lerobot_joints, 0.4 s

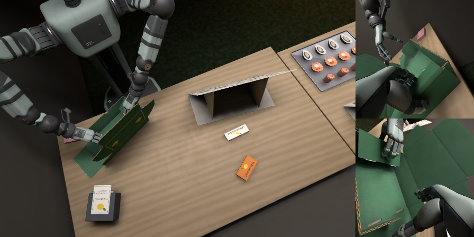R joints 139 25 -12 112 -29 -7 -65, 489 -247 884, 5 5 -100, 71 71 7, 81, tips 13 -10 103, 18 89 104, 3 90 105, -10 91 102. L joints 117 14 41 110 5 2 -70, 434 -34 844, 2 -4 -100, -28 96 -4, 47, tips 12 -12 104, 17 -71 105, 3 -73 104, -10 -69 102. Torso joints 684. Base. Camera 928 -10 1732, -33 15 -93, 54 84 -6
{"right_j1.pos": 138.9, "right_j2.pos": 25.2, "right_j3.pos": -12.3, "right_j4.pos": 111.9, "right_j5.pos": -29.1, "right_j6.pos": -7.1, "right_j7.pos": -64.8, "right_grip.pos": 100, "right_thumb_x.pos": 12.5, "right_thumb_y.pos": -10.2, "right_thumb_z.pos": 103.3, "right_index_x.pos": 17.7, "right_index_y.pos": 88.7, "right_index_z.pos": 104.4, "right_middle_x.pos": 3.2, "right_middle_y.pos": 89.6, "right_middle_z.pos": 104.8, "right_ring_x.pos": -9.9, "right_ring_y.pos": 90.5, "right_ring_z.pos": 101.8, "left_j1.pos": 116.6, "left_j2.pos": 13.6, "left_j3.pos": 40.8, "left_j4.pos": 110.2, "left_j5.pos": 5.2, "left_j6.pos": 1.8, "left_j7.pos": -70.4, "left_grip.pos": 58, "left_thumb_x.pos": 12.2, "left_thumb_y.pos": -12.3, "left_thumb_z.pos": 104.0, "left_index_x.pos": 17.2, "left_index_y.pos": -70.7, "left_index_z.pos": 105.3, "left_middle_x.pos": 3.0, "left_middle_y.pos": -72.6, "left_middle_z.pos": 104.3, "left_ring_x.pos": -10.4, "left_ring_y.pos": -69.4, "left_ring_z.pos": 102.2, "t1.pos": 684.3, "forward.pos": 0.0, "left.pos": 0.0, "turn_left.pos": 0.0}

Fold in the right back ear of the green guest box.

{"right_j1.pos": 131.9, "right_j2.pos": 33.5, "right_j3.pos": -12.8, "right_j4.pos": 92.7, "right_j5.pos": -34.8, "right_j6.pos": -25.0, "right_j7.pos": -65.0, "right_grip.pos": 100, "right_thumb_x.pos": 12.3, "right_thumb_y.pos": -10.4, "right_thumb_z.pos": 103.3, "right_index_x.pos": 17.6, "right_index_y.pos": 88.0, "right_index_z.pos": 104.4, "right_middle_x.pos": 3.7, "right_middle_y.pos": 89.9, "right_middle_z.pos": 105.3, "right_ring_x.pos": -9.9, "right_ring_y.pos": 91.2, "right_ring_z.pos": 101.8, "left_j1.pos": 115.7, "left_j2.pos": 13.2, "left_j3.pos": 40.5, "left_j4.pos": 109.5, "left_j5.pos": 5.3, "left_j6.pos": 1.0, "left_j7.pos": -70.8, "left_grip.pos": 40, "left_thumb_x.pos": 12.6, "left_thumb_y.pos": -15.3, "left_thumb_z.pos": 104.6, "left_index_x.pos": 17.3, "left_index_y.pos": -66.2, "left_index_z.pos": 104.7, "left_middle_x.pos": 3.3, "left_middle_y.pos": -68.3, "left_middle_z.pos": 105.0, "left_ring_x.pos": -10.4, "left_ring_y.pos": -69.0, "left_ring_z.pos": 102.2, "t1.pos": 683.8, "forward.pos": 0.1, "left.pos": 0.0, "turn_left.pos": 0.0}
